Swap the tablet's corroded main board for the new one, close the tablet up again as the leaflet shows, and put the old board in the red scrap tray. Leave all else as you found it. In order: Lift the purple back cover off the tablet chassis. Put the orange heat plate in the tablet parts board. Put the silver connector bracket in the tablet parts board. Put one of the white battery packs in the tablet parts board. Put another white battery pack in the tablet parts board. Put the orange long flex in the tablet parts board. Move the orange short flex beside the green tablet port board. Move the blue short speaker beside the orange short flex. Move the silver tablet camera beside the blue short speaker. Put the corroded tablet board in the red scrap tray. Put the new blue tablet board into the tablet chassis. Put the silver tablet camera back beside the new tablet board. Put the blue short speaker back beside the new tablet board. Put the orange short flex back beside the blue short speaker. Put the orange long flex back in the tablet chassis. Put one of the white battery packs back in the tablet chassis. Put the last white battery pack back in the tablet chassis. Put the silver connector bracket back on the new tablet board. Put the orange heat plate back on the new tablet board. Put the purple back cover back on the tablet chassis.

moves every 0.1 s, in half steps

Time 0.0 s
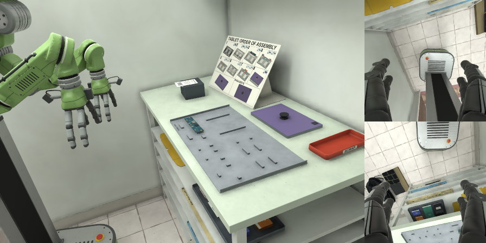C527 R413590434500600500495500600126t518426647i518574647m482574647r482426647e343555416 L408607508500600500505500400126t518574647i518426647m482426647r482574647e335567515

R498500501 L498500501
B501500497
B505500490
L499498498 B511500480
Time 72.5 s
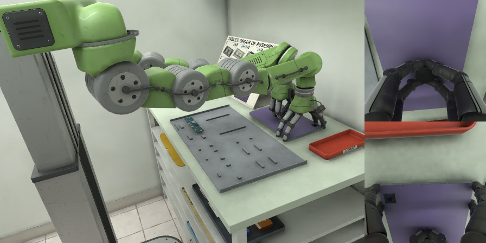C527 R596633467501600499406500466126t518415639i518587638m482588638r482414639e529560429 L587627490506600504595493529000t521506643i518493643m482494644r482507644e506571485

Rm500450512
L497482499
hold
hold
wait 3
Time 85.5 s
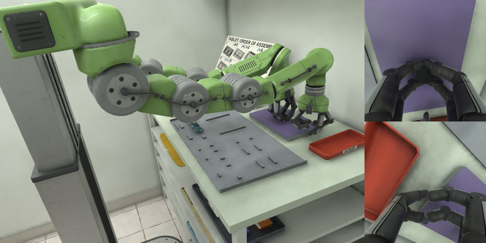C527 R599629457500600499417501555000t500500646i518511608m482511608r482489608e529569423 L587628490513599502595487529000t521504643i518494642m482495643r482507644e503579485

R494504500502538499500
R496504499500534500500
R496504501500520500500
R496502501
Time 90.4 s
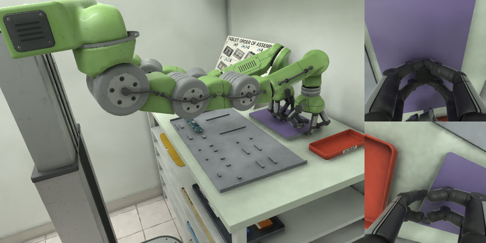C527 R598630461500600500431500573000t500498648i518511608m482511608r482489608e529568425 L587628490513599502595487530000t521504643i518494642m482495643r482507644e503579486

Rt499506497
Rt499504498
Rt500507497
hold
Rt500505497
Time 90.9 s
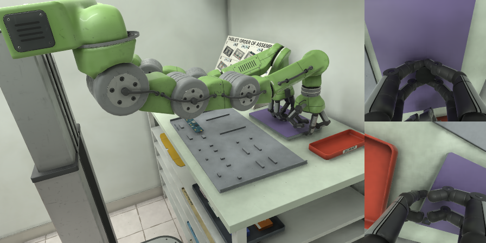C527 R598631461500600500431500573000t500499647i518511608m482511608r482489608e529568425 L587628491513599502595487530000t521504643i518494642m482495643r482507644e503579486

R492498503
R491498505t500504498
R491498505
R489498506
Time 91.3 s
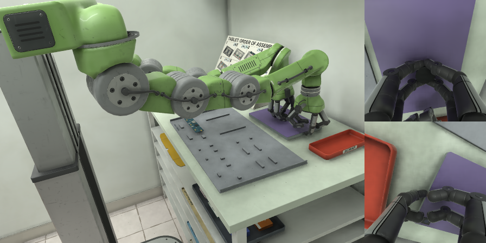C527 R598630462500600500431500573000t500497648i518511608m482511608r482489608e529568425 L587627491513599502595487530000t521504643i518494642m482495643r482507644e503579486

R491500505t500506497
R491500505500500500500
Rt500508496
Rt500509495
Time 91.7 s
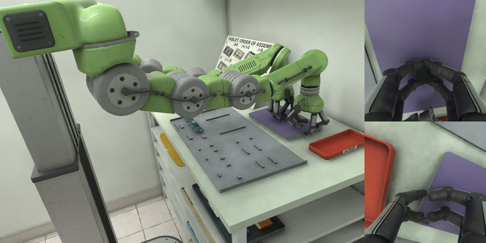C527 R598630462500600499431501573000t500496648i518511608m482511608r482489608e529567426 L587628491513599502595487530000t521504643i518494642m482495643r482507644e503579486

Rt500510495
Rt499511495
Rt499510496
Rt499511495
Rt499510496
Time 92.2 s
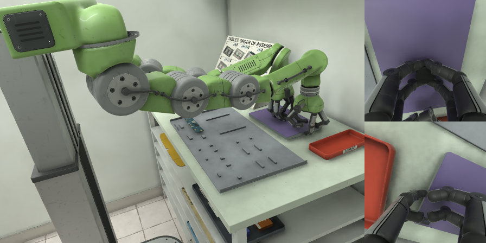C527 R598631462500600499431501573000t500497647i518511608m482511608r482489608e529567426 L587627491513599502595487530000t521504643i518494642m482495643r482507644e503579486

hold
hold
R489498506t499508496
R490498508t499507497
R491496510t499504498
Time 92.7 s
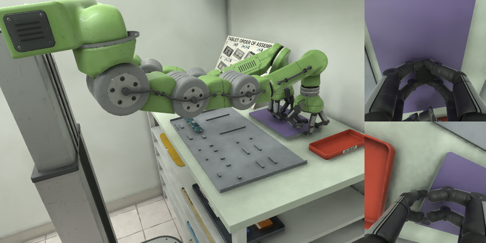C527 R598631462500600499432501573000t500498647i518511608m482511608r482489608e529567426 L587627491513599502595487530000t521504643i518494642m482495643r482507644e503579486

R491496510t499505498
R491496510t499504498
R491498510t499504498
Rt498504498
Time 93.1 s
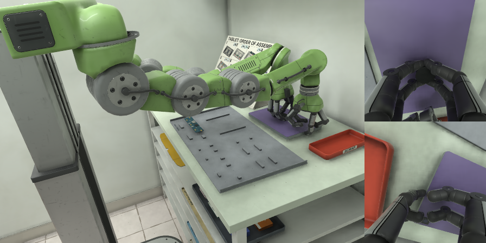C527 R598630463500600499431501573000t501495648i518511608m482511608r482489608e529566426 L587627491513599502595487530000t521503642i518494642m482495643r482507644e503579486

Rt498503498
Rt498502498
Rt498501498
Rt498502499
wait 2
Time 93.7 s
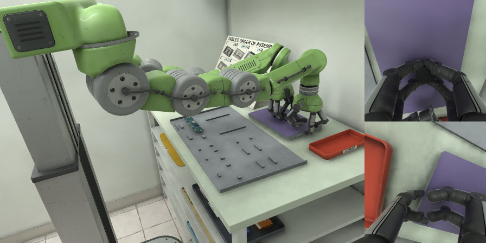C527 R597630464500600499431501573004t500491648i518511608m482511608r482489608e529566427 L587627491513599502594487530000t522503642i518494642m482495643r482507644e503579486

R491500505t498503498
R491500505
R491498505
R491498505t499505498
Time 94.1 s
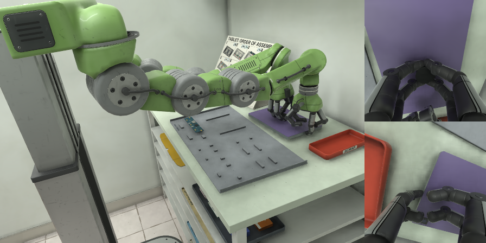C527 R597630464500600499432501573005t499489648i518511608m482511608r482489608e529566427 L587628491513599502594487530000t522503642i518494642m482496643r482507644e503579486

R490498508
Rt499506498
Rt499507498
Rt499508497
Rt499509497
hold
Rt499510497
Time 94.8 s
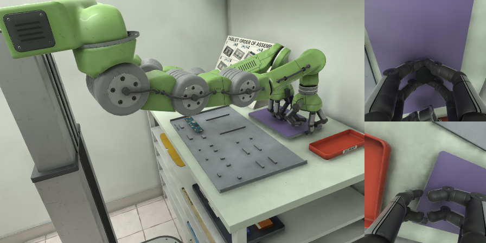C527 R597630464500600499432501573005t500490648i518511608m482511608r482489608e529566427 L587628491513599503594487530000t522503643i518494642m482495643r482507644e503579486

hold
Rt498509497
Rt498509497
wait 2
L497494491497502499500
Rt498510496 L497494491495502498500
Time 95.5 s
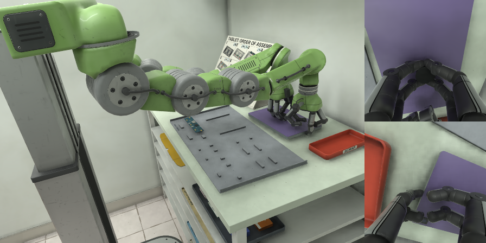C527 R597630464500600499432501573005t500490649i518511608m482511608r482489608e529566427 L587628491513599502594487530000t522503642i518494642m482495643r482507644e502579486

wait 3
Rt499510496
hold
hold
Rt499511496
hold
hold
L498492490496504499500
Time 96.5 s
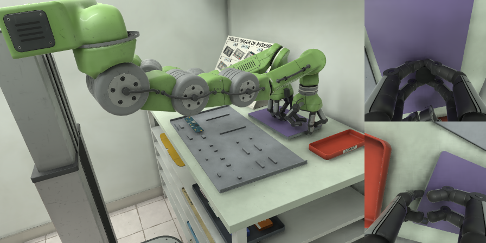C527 R597630464500600499432501573004t500491648i518511608m482511608r482489608e529566427 L587628491513599502594487531000t522503642i518494642m482495643r482507644e502580486

L498490490493504498500
hold
hold
hold
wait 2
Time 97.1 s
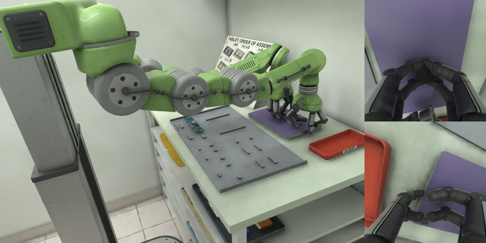C527 R597630464500600499432501573003t500492648i518511608m482511608r482489608e529566427 L587627492513599501594487530000t522503642i518494642m482495643r482507644e502579487

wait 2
L497490486493502498500
Rt499510497 L497490486492502496500
L497490486492502496500
hold
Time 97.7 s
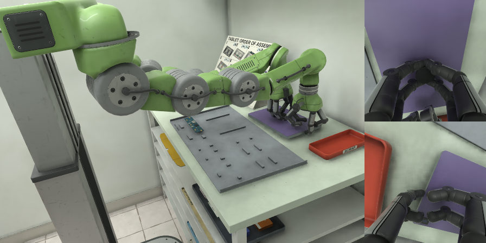C527 R597630464501600499432501573002t500492648i518511608m482511608r482489608e529566427 L587627491514599500594487531000t522503642i518494642m482495643r482507644e502580487

hold
hold
Rt498508497
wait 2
Rt498508497 L499488485491502499500
L499488485490502497500
Rt498508497 L499488485490504497500
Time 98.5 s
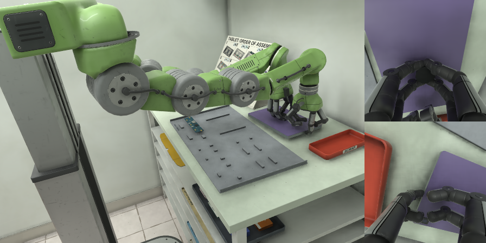C527 R597630464501600499432501573004t500491649i518511608m482511608r482489608e529566427 L587627491514599499594487531000t522503642i518494642m482495643r482507644e502580487

hold
Li500536475m500535473r500462471
hold
Rt499508497
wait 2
L498488488490502497500
L498488488488502496500
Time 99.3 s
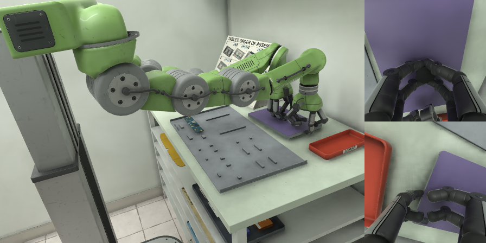C527 R597630464501600499432501573005t499490649i518511608m482511608r482489608e529566427 L587627491514599498594487531000t522503642i518494642m482496643r482507644e502580487

hold
Rt499509497
hold
hold
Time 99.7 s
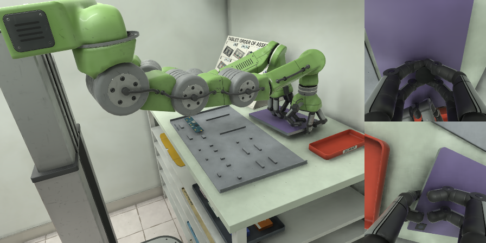C527 R597631465500600499431501573000t499496647i518511608m482511608r482489608e529566427 L587625490516599495594486531000t522503642i518494642m482496643r482507644e501580488

hold
hold
hold
R494494500
R497494497t499502499i500500501
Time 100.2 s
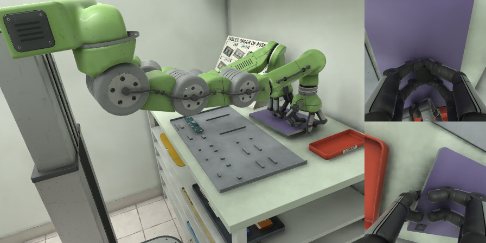C527 R597631464500600500431500573000t499497646i518511608m482511608r482489608e529566427 L587625490517598494594486531000t522503642i518494642m482496643r482507644e501581488

R498494490t500501500
R501492485
R501494480t500499500
R504492477t500497500
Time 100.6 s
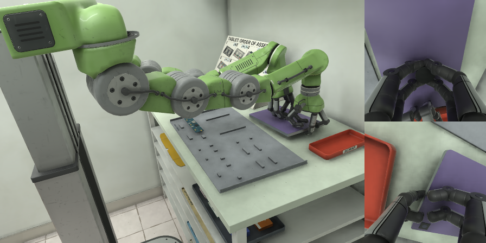C527 R598630462500600500431500573000t499496647i518511609m482511608r482489608e529567425 L587626490516598494594486530000t522503642i518494642m482496643r482507644e501581488

R503494478
R503494480t500501500
R501492480t500504500
R501492480
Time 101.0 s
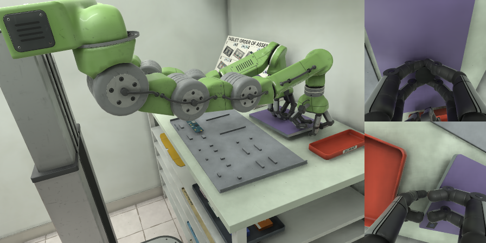C527 R599629458500600500431500573000t499497647i518511609m482511608r482489608e530568423 L587626490516599495594486530000t522503642i518494642m482496643r482507644e501581487

R500494483t501503500
R498494488t501502500
hold
hold
hold
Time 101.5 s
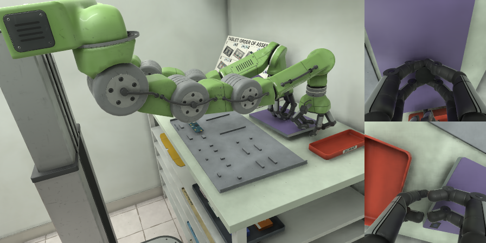C527 R600629456500600500431500573000t500500647i518511609m482511608r482489608e530569422 L587626490516599495594486530000t522503642i518494642m482496643r482507644e501581487

L497498499499500503500
R497498497 L497498499501500502500
L496498499503500501500
L496498501503500501500
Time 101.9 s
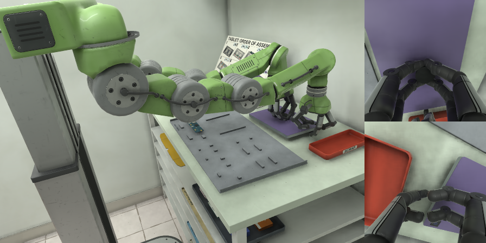C527 R600629456500600500431500573000t500500647i518511609m482511608r482489608e530569422 L587627490515599498594486530000t522503642i518494642m482496643r482507644e502580487

L496498501503500503500i500536475
L496498501503500503500
L496498501503500503500
L494498502503500501500
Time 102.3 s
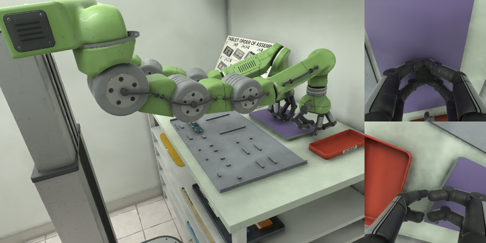C527 R600629456500600500431500573000t500500647i518511609m482511608r482489608e530569422 L587627490513599501595487529000t522503642i518494642m482496643r482507644e502579486

hold
L496496501500500500500
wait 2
L496494499
hold
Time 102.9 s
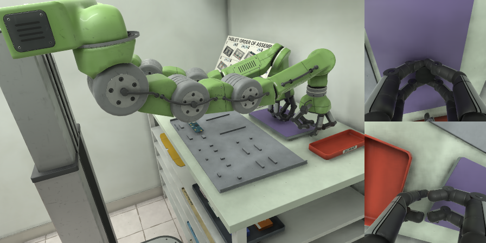C527 R600629456500600500431500573000t500500647i518511609m482511608r482489608e530569422 L587627490513599502595487529000t522503642i518494642m482496643r482507644e502579485

hold
L497496499
L497498499499500498500
L496498499501500497500
L496500499501500497500
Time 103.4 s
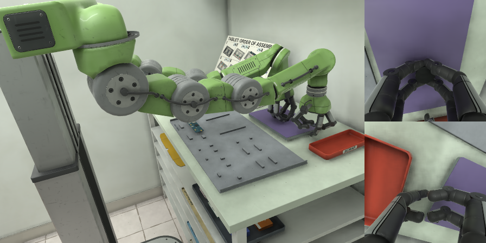C527 R600629456500600500431500573000t500500647i518511609m482511608r482489608e530569422 L587628490514599503595486529000t522503642i518494642m482496643r482507644e502580485

hold
L496500499499500498500
L496500499
L496500499501500497500
